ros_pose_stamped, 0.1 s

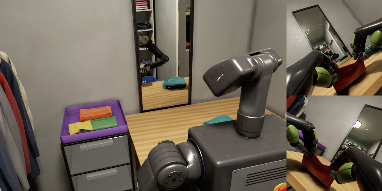R 468 -35 874, 66 44 -61, 55 28 79, 2, tips 15 38 124, 20 56 125, 4 56 125, -13 49 122, -28 51 109. L 465 64 875, 68 -40 -61, -56 24 -79, 0, tips 18 -41 124, 24 -56 126, 3 -53 125, -12 -48 121, -27 -51 110. Base. Camera -412 358 1580, 90 -17 -40, -21 -98 -6
right_pose: {position: {x: 0.4681, y: -0.0353, z: 0.8740}, orientation: {x: 0.452, y: 0.775, z: 0.397, w: 0.192}}
right_gripper: {position: 0.0023}
right_thumb: {thumb_x: 0.0154, thumb_y: 0.0382, thumb_z: 0.1243}
right_index: {index_x: 0.0204, index_y: 0.0555, index_z: 0.1255}
right_middle: {middle_x: 0.0037, middle_y: 0.0556, middle_z: 0.1252}
right_ring: {ring_x: -0.0126, ring_y: 0.0494, ring_z: 0.1216}
right_little: {little_x: -0.0278, little_y: 0.0511, little_z: 0.1095}
left_pose: {position: {x: 0.4653, y: 0.0644, z: 0.8752}, orientation: {x: -0.474, y: 0.762, z: -0.392, w: 0.203}}
left_gripper: {position: 0.0000}
left_thumb: {thumb_x: 0.0178, thumb_y: -0.0412, thumb_z: 0.1236}
left_index: {index_x: 0.0240, index_y: -0.0562, index_z: 0.1258}
left_middle: {middle_x: 0.0033, middle_y: -0.0529, middle_z: 0.1246}
left_ring: {ring_x: -0.0119, ring_y: -0.0480, ring_z: 0.1213}
left_little: {little_x: -0.0272, little_y: -0.0509, little_z: 0.1096}
base: {forward: 0.0000, left: 0.0000, turn_left: 0.000}

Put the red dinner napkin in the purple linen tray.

right_pose: {position: {x: 0.4768, y: -0.0358, z: 0.8863}, orientation: {x: 0.463, y: 0.781, z: 0.383, w: 0.171}}
right_gripper: {position: 0.0000}
right_thumb: {thumb_x: 0.0157, thumb_y: 0.0456, thumb_z: 0.1222}
right_index: {index_x: 0.0202, index_y: 0.0500, index_z: 0.1235}
right_middle: {middle_x: 0.0039, middle_y: 0.0540, middle_z: 0.1246}
right_ring: {ring_x: -0.0126, ring_y: 0.0490, ring_z: 0.1215}
right_little: {little_x: -0.0278, little_y: 0.0510, little_z: 0.1095}
left_pose: {position: {x: 0.4747, y: 0.0660, z: 0.8875}, orientation: {x: -0.482, y: 0.771, z: -0.376, w: 0.178}}
left_gripper: {position: 0.0006}
left_thumb: {thumb_x: 0.0201, thumb_y: -0.0724, thumb_z: 0.1063}
left_index: {index_x: 0.0194, index_y: -0.0360, index_z: 0.1166}
left_middle: {middle_x: 0.0047, middle_y: -0.0453, middle_z: 0.1199}
left_ring: {ring_x: -0.0114, ring_y: -0.0449, ring_z: 0.1199}
left_little: {little_x: -0.0272, little_y: -0.0508, little_z: 0.1097}
base: {forward: 0.0001, left: 0.0000, turn_left: 0.000}
